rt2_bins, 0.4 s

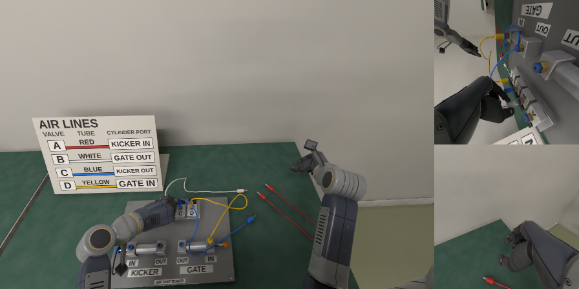R 502 -300 152, 44 37 -82, 64 -76 0, 14, tips 15 26 124, 15 67 126, 6 44 74, -10 40 66, -21 39 59. L 409 149 85, 79 2 -62, -2 100 1, 5, tips 15 -32 126, 15 -60 127, 6 -44 73, -10 -40 65, -21 -39 58. Base. Camera 111 -4 695, 68 -3 -74, -5 -100 0

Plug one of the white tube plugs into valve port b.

0 128 128 128 128 128 128 217 128 128 128 128 128 128 128 128 128 128 128 128 128 128 128 128 128 128 128 128 128 230 128 129 127 128 127 127 128 128 129 128 128 129 128 128 129 128 128 128
